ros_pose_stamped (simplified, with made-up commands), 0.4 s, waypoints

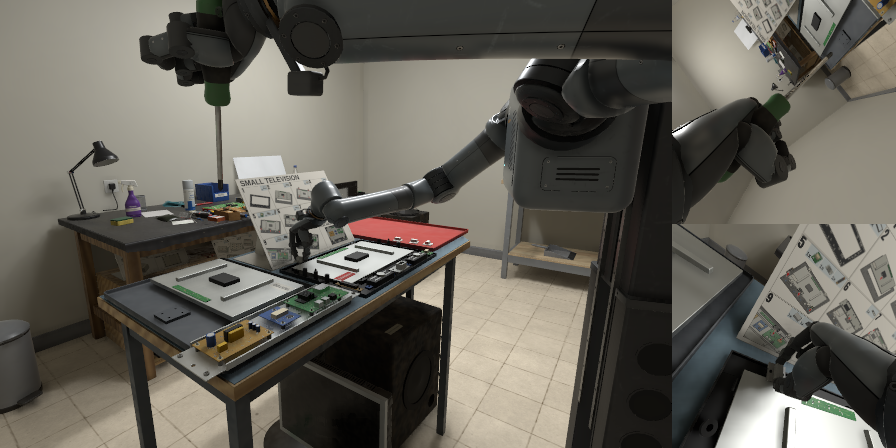R 671 -159 36, 3 -1 -100, 87 -49 3, 7, tips 15 29 123, 25 62 125, 6 44 64, -13 42 57. L 514 493 453, 88 45 -12, -44 89 13, 0, tips 23 -35 94, 25 -44 66, 6 -38 66, -13 -38 60. Base. Camera 195 796 370, 34 -91 -22, -94 -35 -1
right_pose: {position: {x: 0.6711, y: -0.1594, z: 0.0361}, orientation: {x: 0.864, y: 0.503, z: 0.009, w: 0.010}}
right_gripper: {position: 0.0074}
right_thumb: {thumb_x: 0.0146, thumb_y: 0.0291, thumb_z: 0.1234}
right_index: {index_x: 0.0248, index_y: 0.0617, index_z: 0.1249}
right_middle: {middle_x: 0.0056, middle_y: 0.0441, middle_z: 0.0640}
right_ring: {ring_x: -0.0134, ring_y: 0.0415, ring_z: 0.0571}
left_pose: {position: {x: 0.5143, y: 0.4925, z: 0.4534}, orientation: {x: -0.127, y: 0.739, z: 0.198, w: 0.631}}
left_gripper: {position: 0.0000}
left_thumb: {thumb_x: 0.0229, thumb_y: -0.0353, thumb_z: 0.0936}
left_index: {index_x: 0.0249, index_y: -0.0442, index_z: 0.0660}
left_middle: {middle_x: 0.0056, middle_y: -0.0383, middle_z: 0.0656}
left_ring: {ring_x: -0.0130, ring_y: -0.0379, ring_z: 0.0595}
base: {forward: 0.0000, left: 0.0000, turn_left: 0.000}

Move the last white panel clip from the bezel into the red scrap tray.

right_pose: {position: {x: 0.6692, y: -0.1601, z: 0.0461}, orientation: {x: 0.864, y: 0.504, z: 0.009, w: 0.011}}
right_gripper: {position: 0.0000}
right_thumb: {thumb_x: 0.0200, thumb_y: 0.0412, thumb_z: 0.1206}
right_index: {index_x: 0.0238, index_y: 0.0495, index_z: 0.1209}
right_middle: {middle_x: 0.0056, middle_y: 0.0446, middle_z: 0.0637}
right_ring: {ring_x: -0.0134, ring_y: 0.0424, ring_z: 0.0563}
left_pose: {position: {x: 0.5136, y: 0.4928, z: 0.4531}, orientation: {x: -0.128, y: 0.737, z: 0.199, w: 0.633}}
left_thumb: {thumb_x: 0.0227, thumb_y: -0.0361, thumb_z: 0.0937}
left_index: {index_x: 0.0248, index_y: -0.0451, index_z: 0.0639}
left_middle: {middle_x: 0.0056, middle_y: -0.0374, middle_z: 0.0596}
left_ring: {ring_x: -0.0133, ring_y: -0.0378, ring_z: 0.0595}
